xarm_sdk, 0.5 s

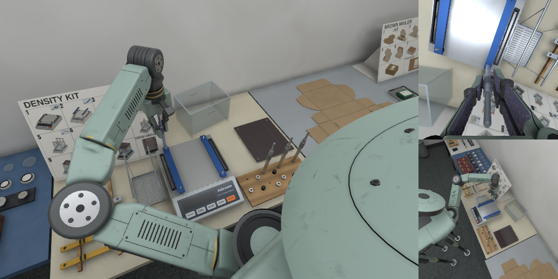R 700 -25 1009, 0 0 -100, -9 100 0, 19. Base. Camera 207 156 1542, 51 -40 -76, -60 -80 1
arm.set_servo_cartesian([699.9, -24.7, 1008.6, -180.0, 0.0, -175.1])
arm.set_gripper_position(132)
base.move(0.0, 0.0, 0.0)

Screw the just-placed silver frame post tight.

arm.set_servo_cartesian([699.6, -24.9, 1008.5, -180.1, 0.1, -107.2])
arm.set_gripper_position(162)
base.move(-0.2, 0.0, 0.0)
